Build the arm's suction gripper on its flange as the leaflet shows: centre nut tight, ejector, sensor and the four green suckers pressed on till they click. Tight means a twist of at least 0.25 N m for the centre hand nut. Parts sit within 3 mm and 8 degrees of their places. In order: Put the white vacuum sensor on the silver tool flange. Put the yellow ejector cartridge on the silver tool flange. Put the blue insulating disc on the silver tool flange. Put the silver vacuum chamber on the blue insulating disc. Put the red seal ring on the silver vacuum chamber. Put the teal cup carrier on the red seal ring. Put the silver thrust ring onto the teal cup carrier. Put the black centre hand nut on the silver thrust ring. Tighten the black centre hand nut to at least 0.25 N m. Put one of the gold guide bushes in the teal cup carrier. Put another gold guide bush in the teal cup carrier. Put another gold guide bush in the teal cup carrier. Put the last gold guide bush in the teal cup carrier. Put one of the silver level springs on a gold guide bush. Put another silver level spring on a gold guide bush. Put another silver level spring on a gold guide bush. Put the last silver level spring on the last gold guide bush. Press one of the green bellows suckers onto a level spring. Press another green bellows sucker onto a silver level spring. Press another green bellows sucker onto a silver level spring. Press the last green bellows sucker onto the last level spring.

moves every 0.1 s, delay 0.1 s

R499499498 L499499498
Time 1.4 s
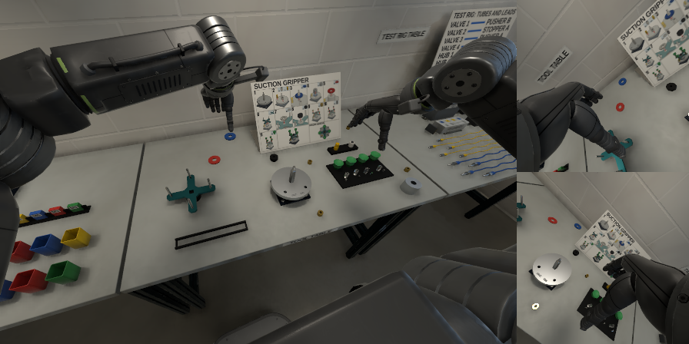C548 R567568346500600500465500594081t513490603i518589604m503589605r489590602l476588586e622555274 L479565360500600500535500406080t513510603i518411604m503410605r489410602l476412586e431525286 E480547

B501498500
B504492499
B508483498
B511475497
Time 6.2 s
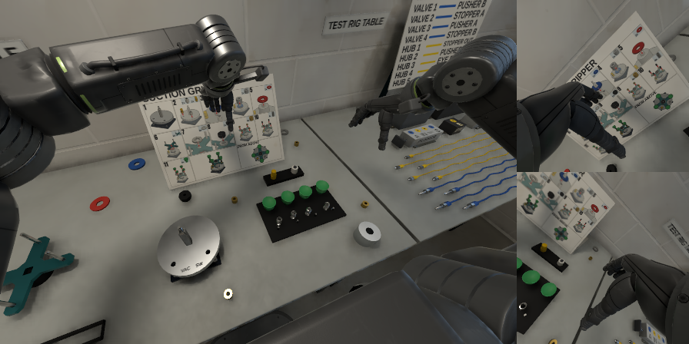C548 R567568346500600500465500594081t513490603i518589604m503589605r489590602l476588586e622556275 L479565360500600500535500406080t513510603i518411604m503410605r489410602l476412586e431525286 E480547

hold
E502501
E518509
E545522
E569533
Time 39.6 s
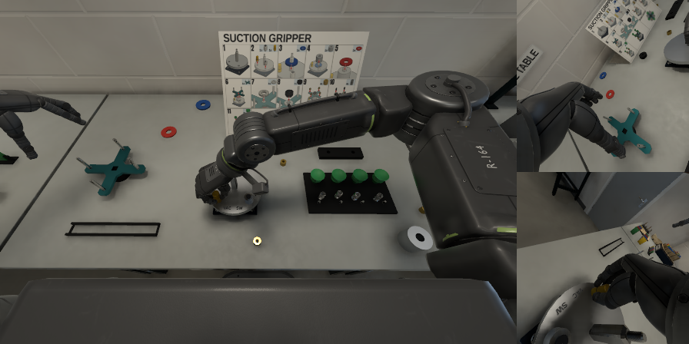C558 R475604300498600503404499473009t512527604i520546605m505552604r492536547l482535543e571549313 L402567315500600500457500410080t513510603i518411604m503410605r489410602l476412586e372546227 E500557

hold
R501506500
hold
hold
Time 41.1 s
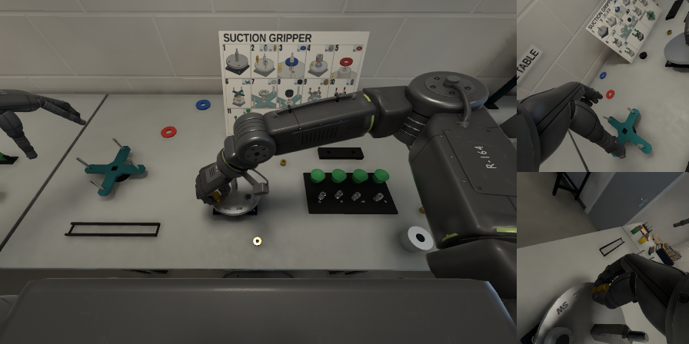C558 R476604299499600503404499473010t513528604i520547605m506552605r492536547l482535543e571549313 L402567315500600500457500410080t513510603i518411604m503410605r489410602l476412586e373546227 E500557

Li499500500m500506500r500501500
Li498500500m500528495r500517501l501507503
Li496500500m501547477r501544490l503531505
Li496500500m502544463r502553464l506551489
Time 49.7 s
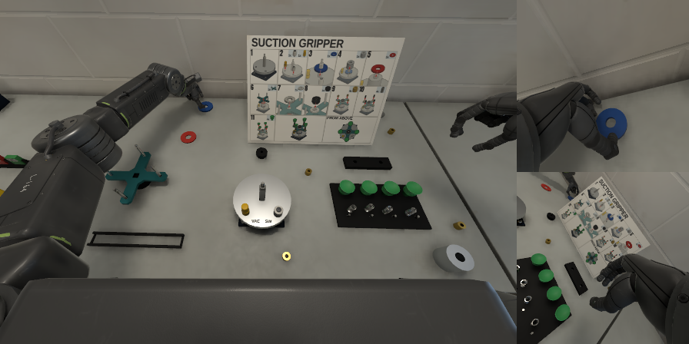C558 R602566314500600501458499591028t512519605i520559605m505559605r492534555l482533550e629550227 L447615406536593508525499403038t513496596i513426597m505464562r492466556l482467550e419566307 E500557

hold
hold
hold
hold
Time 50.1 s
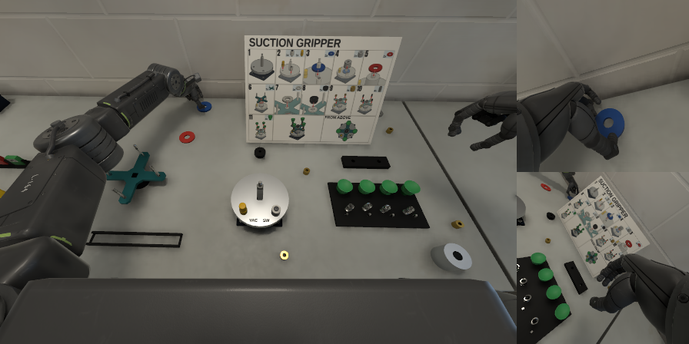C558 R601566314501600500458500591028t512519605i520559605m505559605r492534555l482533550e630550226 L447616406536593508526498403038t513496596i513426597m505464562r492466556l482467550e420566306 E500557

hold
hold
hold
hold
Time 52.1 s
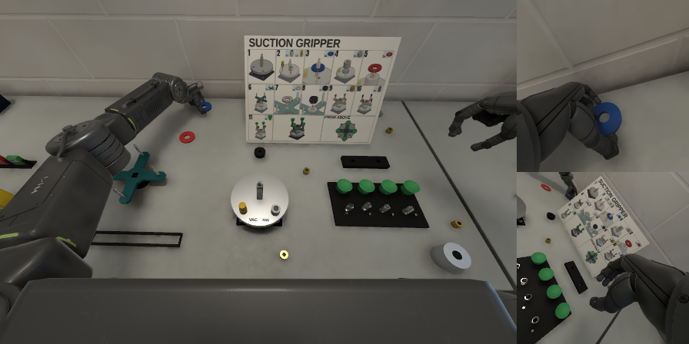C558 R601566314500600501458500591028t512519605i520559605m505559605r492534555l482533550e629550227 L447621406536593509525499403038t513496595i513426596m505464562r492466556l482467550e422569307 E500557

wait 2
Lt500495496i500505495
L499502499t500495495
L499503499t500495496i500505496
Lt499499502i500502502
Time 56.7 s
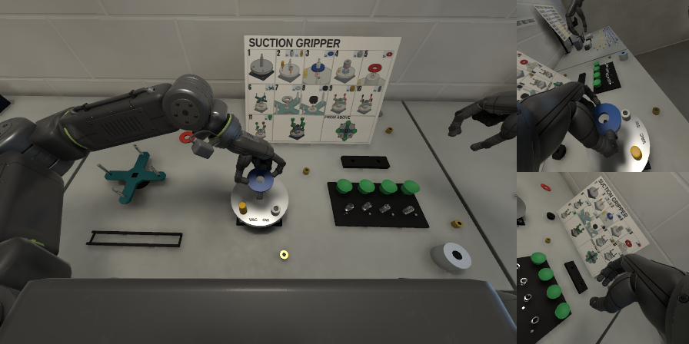C558 R601566315500600501458500591028t512519605i520559605m505559605r492534555l482533550e629550227 L502586302509593464403500475032t513491593i513431592m505462553r491464547l481465543e403561299 E500557

hold
L498500499
L498501500
L498503500
L498505499
L499506499
L499507499
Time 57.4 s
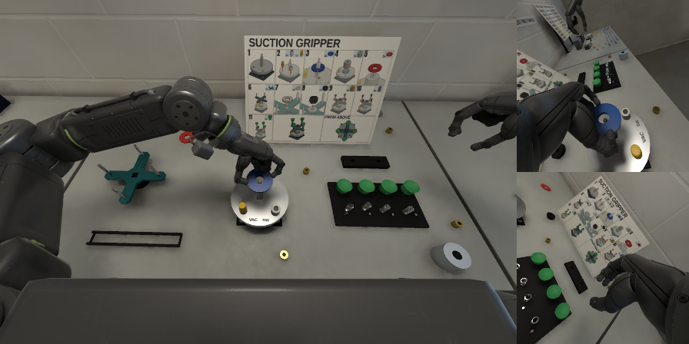C558 R601566315500600501458500591028t512519605i520559605m505559605r492534555l482533550e629550227 L501588302509593464403500475032t513491593i513431592m505462553r491464547l481465543e403562298 E500557

L499507499
L499507499
L499507499
L499507499
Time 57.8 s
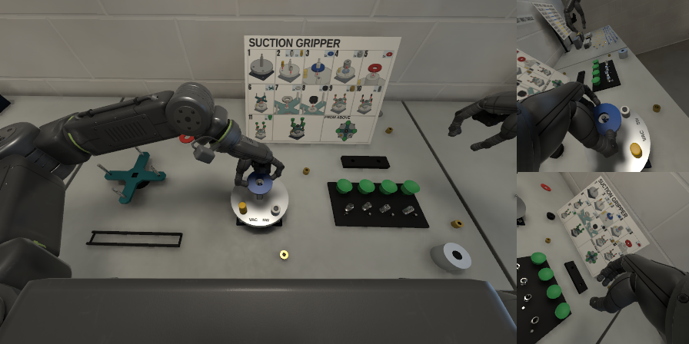C558 R601566315500600501458500591028t512519605i520559605m505559605r492534555l482533550e629550227 L501590302509593464403500475032t513491593i513431592m505462553r491464547l481465543e403563298 E500557

L499507499
L499507499
L499507499
L499507499
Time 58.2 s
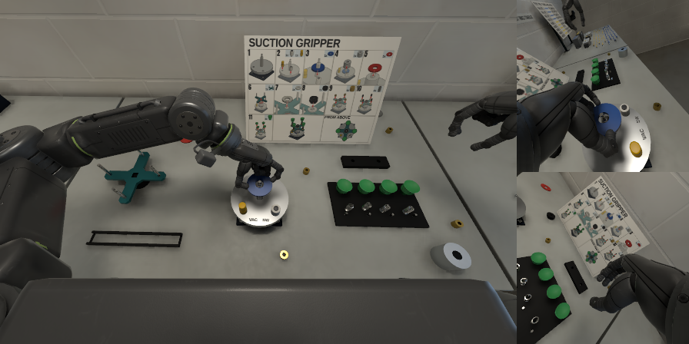C558 R601566315500600501458500591028t512519605i520559605m505559605r492534555l482533550e629550227 L502593302509593464403500475032t513491593i513431592m505462553r491464547l481465543e403564297 E500557

L499507499
L499507499
L499507499
L499507499
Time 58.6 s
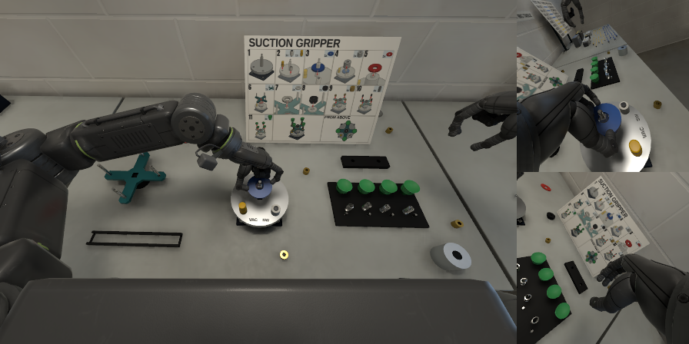C558 R601566315500600501458500591028t512519605i520559605m505559605r492534555l482533550e629550227 L501595302509593464403500475032t513491593i513430592m505462553r491464547l481465543e403565297 E500557

L499507499
L499507499
L499507499
L499507499
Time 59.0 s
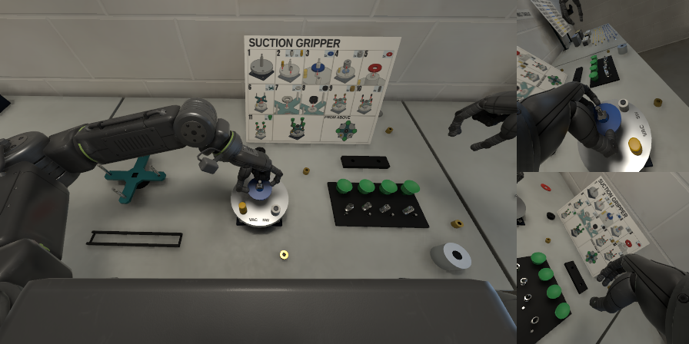C558 R601566315500600501458500591028t512519605i520559605m505559605r492534555l482533550e629550227 L502597302509593464403500475032t513491593i513430592m505462553r491464547l481465543e403567297 E500557

L499507499
L499507499
L499507499
L499507499
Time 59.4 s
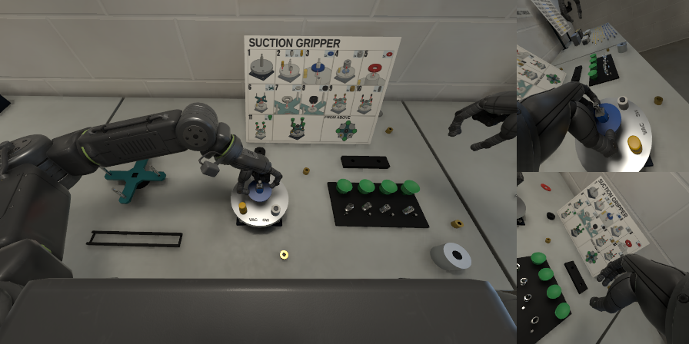C558 R601566315500600501458500591028t512519605i520559605m505559605r492534555l482533550e629550227 L502600302509593464403500475032t513491593i513430592m505462553r491464547l481465543e402568296 E500557

L499507499
L499507499
L499507499
L499507499
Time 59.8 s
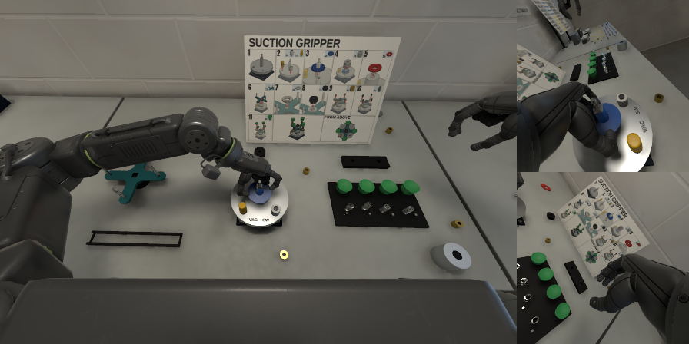C558 R601566315500600501458500591028t512519605i520559605m505559605r492534555l482533550e629550227 L501602302509593464403500475032t513491593i513430592m505462553r491464547l481465543e402569296 E500557

L499507499
L499506499
L499506499
L499507499
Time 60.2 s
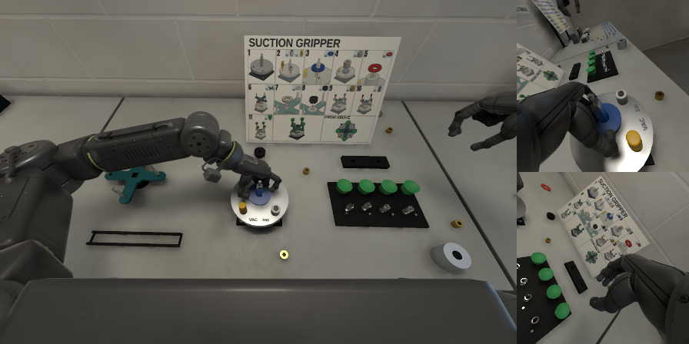C558 R601566315500600501458500591028t512519605i520559605m505559605r492534555l482533550e629550227 L501605302509593464403500475032t513491593i513430592m505462553r491464547l481465543e402570295 E500557

L499507499
L499507499
L499506499
L499506499
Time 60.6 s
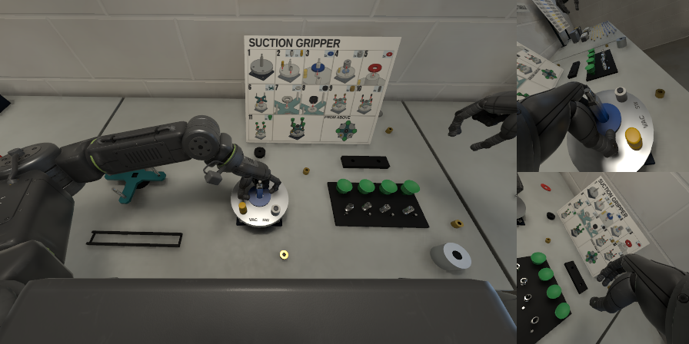C558 R601566315500600501458500591028t512519605i520559605m505559605r492534555l482533550e629550227 L501607302509593464403500475032t513491593i513430592m505462553r491464547l481465543e403571295 E500557

L499505499
L499504499
L499503499
hold
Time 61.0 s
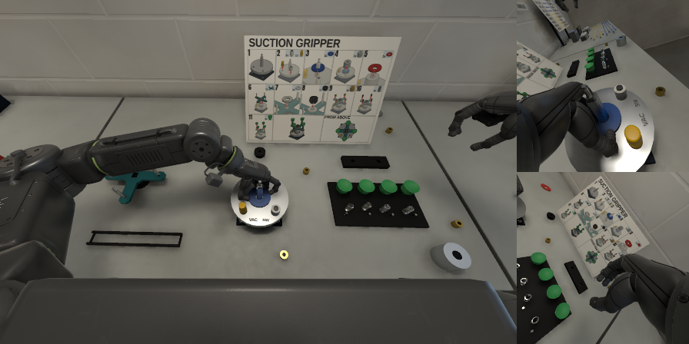C558 R601566315500600501458500591028t512519605i520559605m505559605r492534555l482533550e629550227 L501608302509593464403500475032t514491592i513430592m505462553r491464547l481465543e403572295 E500557

hold
L499500499
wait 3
Lt499492498i501508499
hold
R500503495500499500500t500496500i500505500m500505500 Lt499495499i500505500
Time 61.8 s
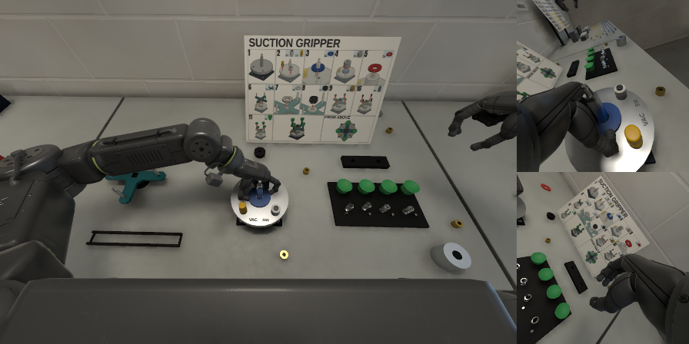C558 R601566315500600501458500591028t512519605i520559605m505559605r492534555l482533550e629550227 L501608302509593464403500475032t513491592i513430592m505462553r491464547l481465543e403572295 E500557

R502511484500495500500t500491500i500510500m500510500e497500482 Lt500499500i500501500
R505522471500491500500t500485500i500515500m500515500e493503467 L499495498t501501501i500499501
R507533458500485500500t500483500i500517500m500517500e488501453 L499485498t502502502i500498502
R509540449500482500500t500486500i500513500m500513500e483503446 L500469498t500503503i500497503
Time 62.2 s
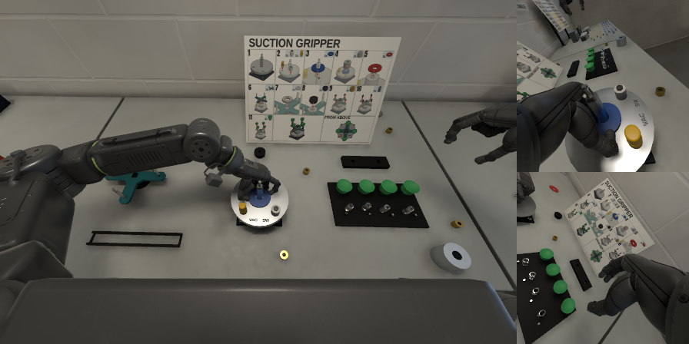C558 R603573307501600501450500587057t512505605i520574605m505574606r492534555l482533550e628551218 L501607302509593464403500475033t514492593i513429593m505462553r491464547l481465543e402571294 E500557

R510543445500479500500e480502446 L500453499m500501504r500501504l501502502
R510545443499477500500e479498451 L497442499500499500500m500501506r500501503l500501502
R510545443499476501500e479490457 L489437501501497500500m500501507r500501505l501502505
R511545443499477501500e479486461 L476442502502494501500t499501500m500500505r500501504l500500503
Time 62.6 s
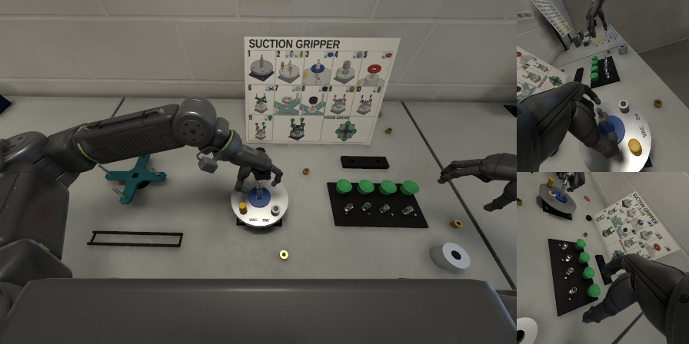C558 R606587290500600501430500572072t512497605i520581605m505581606r492534555l482533550e621551201 L501590302510593465404500473036t513494595i513427596m505464558r491465550l482466545e402563297 E500557

R511544443499478500500e480483469 L458457503503491503500m500500503r500501504l500500502
R510542447499480500500e484481477 L443473505504487504500m500500502l500500501
R507537456500484500500e488482484 L434483507505485504500r500500502l500500501
R505530469500488500500 L430487507505483505500
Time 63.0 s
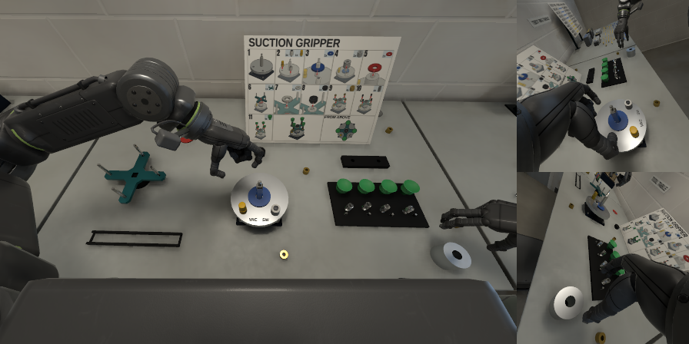C558 R610601273500600501416499555072t512497605i520581605m505581606r492534555l482533550e615545192 L485579304511595470408498461037t513495595i513427596m505464562r491466554l482467548e390555287 E500557

R503519482 L429489508505483505500l500500501
L428490507506482506500
L428491507506482506500l501500501
L428490507506481506500
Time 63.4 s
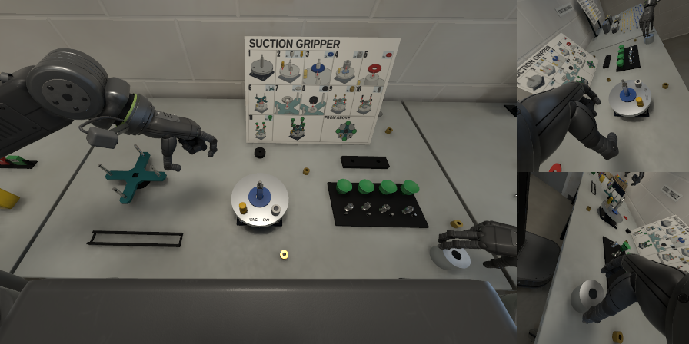C558 R611607269500600501413499549072t512497605i520581605m505581606r492534555l482533550e614544191 L463576307511597479417497444037t513495595i513427596m505464562r491466555l481467549e377551266 E500557

L428490507506481506500
L428490507507481506500
L428490508507481507500l500501501
L428490508506481507500
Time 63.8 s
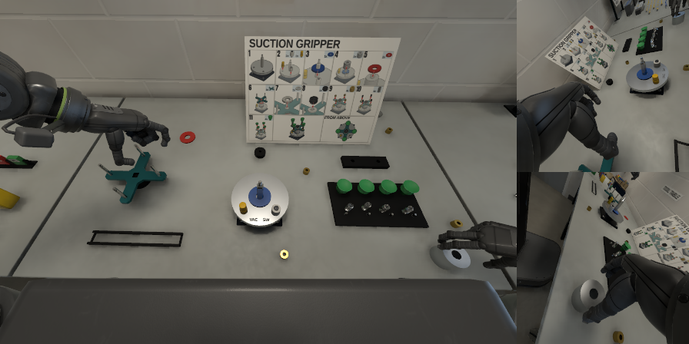C558 R611607269500600500413500549072t512497605i520581605m505581606r492534555l482533550e615544191 L440572310509599488431497427037t513495595i513427596m505464562r491466555l482467549e372546245 E500557

L428490508506481506500e499492452
L428490508506482506500
R500503499 L429491508506483505500
R500504499 L433491507505485505500
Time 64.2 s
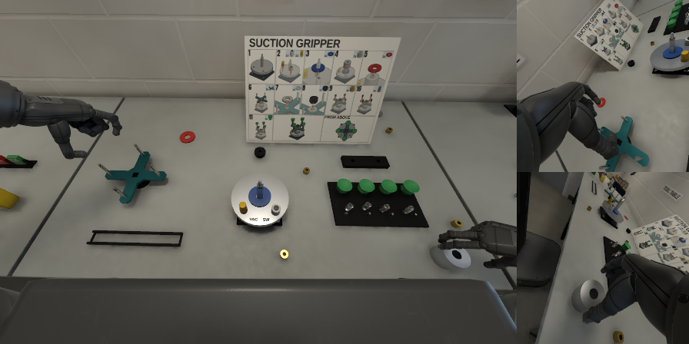C558 R611606269500600500413500549072t512497605i520581605m505581606r492534555l482533550e614544191 L418569313505600496447499415037t513495595i513427596m505464562r491466555l482467550e372543231 E500557

R500505500 L443493506504488504500
R500504500 L456495504503491504500
L473497503
hold
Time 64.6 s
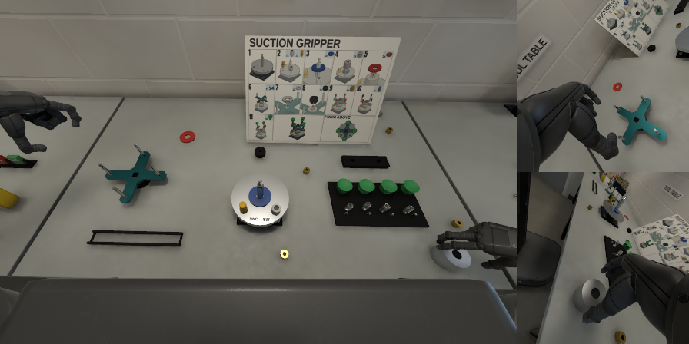C558 R611608269500600500413500549072t512497605i520581605m505581606r492534555l482533550e615545192 L402567315502600500457501410037t513495595i513427596m505464562r491466555l482467550e373542225 E500557

hold
hold
hold
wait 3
R501500500 L501501501
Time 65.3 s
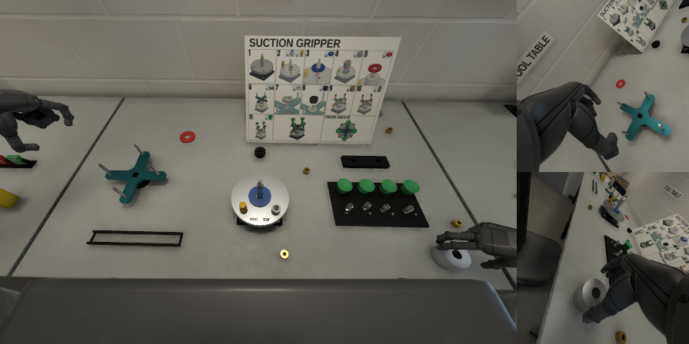C558 R611608269500600500413500549072t512497605i520581605m505581606r492534555l482533550e615545192 L401567315501600500458501409037t513495595i513427596m505464562r491466555l482467550e373541225 E500557

hold
hold
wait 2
R501508501
R501515501499500500500
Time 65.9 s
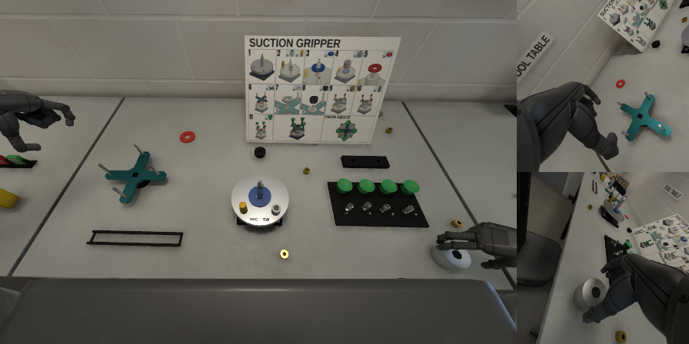C558 R612608269500600500413500549072t512497605i520581605m505581606r492534555l482533550e615545192 L401567315501600500458501409037t513495595i513427596m505464562r491466555l482467550e373541225 E500557

R501518501
R501517500
R500511500
hold
